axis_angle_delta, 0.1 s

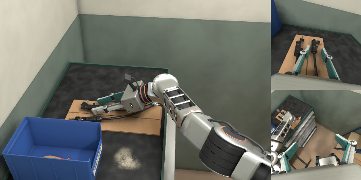R 472 99 327, 56 -4 -83, -2 -100 4, 144. L 939 448 25, 71 54 -46, 61 -79 0, 46. Camera 185 873 732, 63 -49 -60, -62 -79 0

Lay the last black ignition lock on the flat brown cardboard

right position: -0.3 0.0 0.2; rotation: 0.07 -1.00 0.00 0.2
left position: -0.2 0.0 0.2; rotation: -0.75 0.66 0.09 0.8
